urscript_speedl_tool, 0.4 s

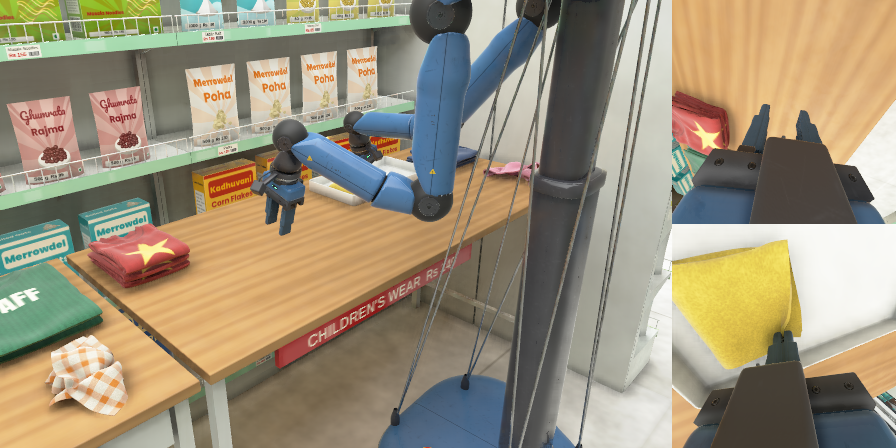R 106 614 1779, 23 95 22, 68 -32 66, 3. L -141 511 1189, -18 97 19, 68 26 -69, 40. Base. Camera 1454, -1 40 92, 100 1 0

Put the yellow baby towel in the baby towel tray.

speedl(in_tool([0.004, 0.016, -0.025, 0.24, -0.02, -0.01]), a=5) # right
rq_move(254) # right
speedl(in_tool([0.000, 0.000, 0.000, 0.00, 0.00, 0.00]), a=5) # left
rq_move(146) # left
set_base([0.000, 0.000, 0.000])
